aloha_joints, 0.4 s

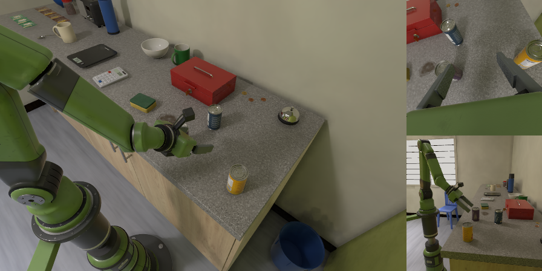R joints -7 7 141 101 34 33, 361 151 125, 54 52 -66, 70 -72 0, 93. Camera 344 -263 603, 6 67 -74, 100 -7 2
[-0.116, 0.125, 2.456, 1.756, 0.587, 0.571, 0.89]

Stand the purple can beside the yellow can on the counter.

[-0.296, 0.107, 2.466, 1.619, 0.616, 0.629, 0.89]
